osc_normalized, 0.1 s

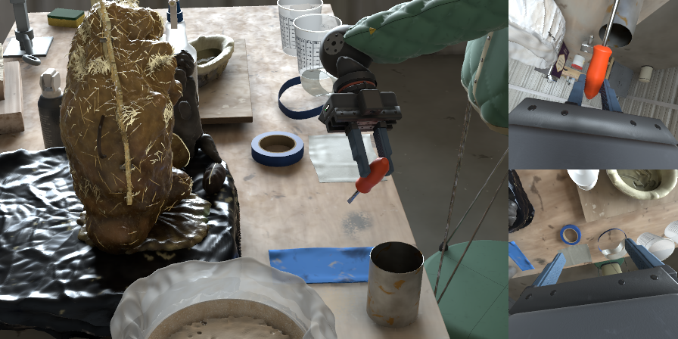R 703 80 351, 0 0 -100, 0 -100 0, 110. L 532 697 246, -13 81 -58, -96 -25 -13, 28. Camera 761 1794 911, -3 -86 -52, -100 5 -1

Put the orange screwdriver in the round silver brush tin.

[-0.002, -0.002, 0.002, 0.000, 0.000, 0.000, -1.00, -0.040, 0.090, 0.039, 0.128, 0.074, -0.093, 1.00]
